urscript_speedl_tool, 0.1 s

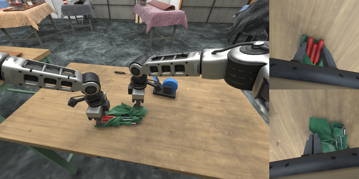R 18 429 360, 0 100 0, -9 0 -100, 2. L -147 451 291, 0 100 0, 4 0 100, 41. Base. Camera 1317, 0 68 73, 100 0 0

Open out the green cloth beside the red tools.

speedl(in_tool([-0.023, -0.020, -0.005, 0.00, 0.00, 0.00]), a=5) # right
rq_move(248) # right
speedl(in_tool([0.000, 0.000, 0.000, 0.00, 0.00, 0.00]), a=5) # left
rq_move(175) # left
set_base([0.000, 0.000, 0.00])
